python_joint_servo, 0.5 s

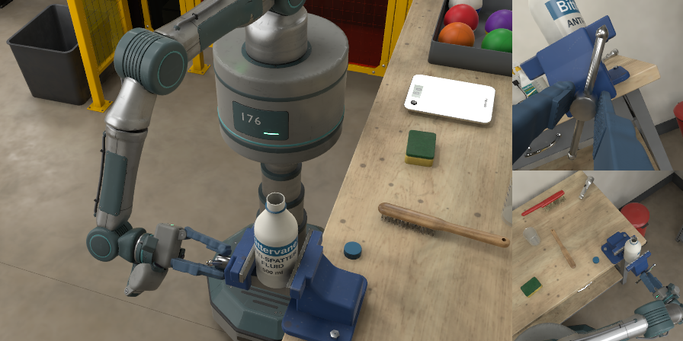R joints 16 83 72 76 96 67, 612 84 37, 0 100 0, 73 0 -69, 29. Torso joints 330. Camera 1278 435 980, -68 -28 -67, -35 94 -3
arm.servo_j([0.276, 1.453, 1.261, 1.323, 1.683, 1.168])
arm.gripper.move(0.029)
torso.move(0.330)

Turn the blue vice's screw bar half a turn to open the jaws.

arm.servo_j([0.285, 1.445, 1.306, 1.312, 1.671, 1.922])
arm.gripper.move(0.000)
